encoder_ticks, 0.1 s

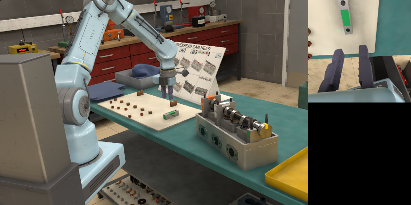R joints -6 40 -35 106 19 51 141, 533 -155 120, 0 0 -100, -37 -93 0, 26. Torso joints 505. Base. Camera -688 -627 535, 87 39 -32, 38 -92 -9
1977,2508,1651,3257,2267,2628,3657,26,505,0,0,2048

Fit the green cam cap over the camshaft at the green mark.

1966,2547,1652,3263,2326,2594,3707,26,505,0,0,2048
